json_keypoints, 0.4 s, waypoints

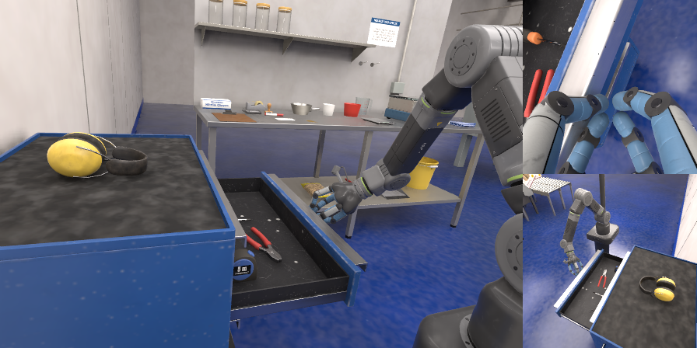R 81 -546 51, 62 -44 -65, -57 31 -76, 12, tips 0 -13 145, 15 0 146, 0 16 147, -14 1 146. Camera 522 201 449, -32 -89 -32, -95 30 8
{"arm": {"points": [6.6, -493.2, 129.0, 89.9, -551.2, 62.9, 71.3, -541.0, 38.5], "thumb": [0.0, -12.8, 145.3], "index": [15.0, -0.1, 146.5], "middle": [0.2, 15.5, 146.9], "ring": [-13.5, 1.4, 145.8]}}

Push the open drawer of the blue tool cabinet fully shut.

{"arm": {"points": [179.8, -492.4, 128.4, 264.2, -550.6, 63.6, 244.0, -539.6, 36.9], "thumb": [0.0, -17.1, 147.5], "index": [15.4, -0.1, 146.5], "middle": [0.2, 15.0, 146.4], "ring": [-16.5, -1.7, 147.8]}}
